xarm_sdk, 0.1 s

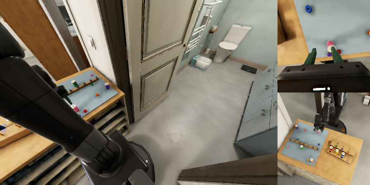R 434 27 95, 0 0 -100, -5 -100 0, 46. Base. Head -45 48. Camera -114 -56 576, 47 -47 -74, -71 -71 0
arm.set_servo_cartesian([434.4, 26.5, 94.8, -179.8, -0.3, -2.8])
arm.set_gripper_position(357)
base.move(0.0, 0.0, 0.0)
head.move(-45.1, 48.1)

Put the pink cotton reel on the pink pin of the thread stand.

arm.set_servo_cartesian([426.4, 6.8, 92.5, -180.1, -0.2, -2.8])
